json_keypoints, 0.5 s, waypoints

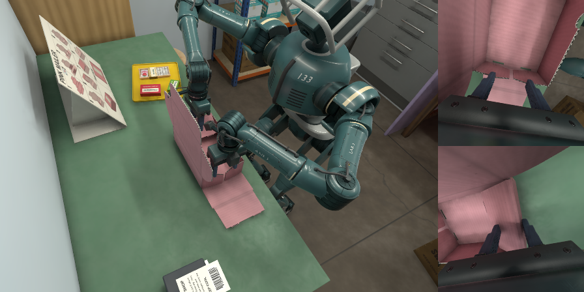R 418 -105 69, 8 12 -99, -8 -99 -12, 45. L 445 117 84, 0 0 -100, -100 8 0, 64. Base. Camera 767 487 823, -38 -49 -79, -84 54 7
{"right": {"points": [408.8, -118.8, 187.5, 420.6, -72.5, 72.7, 415.6, -137.3, 64.7]}, "left": {"points": [444.3, 116.9, 203.7, 402.9, 120.2, 83.5, 486.4, 113.6, 83.8]}, "base": [0.0, 0.0, 0.000]}

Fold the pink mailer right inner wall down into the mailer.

{"right": {"points": [409.1, -115.2, 183.3, 420.7, -73.3, 67.4, 416.1, -134.1, 61.1]}, "left": {"points": [444.8, 116.8, 200.0, 402.6, 120.1, 80.0, 486.6, 113.5, 79.9]}}
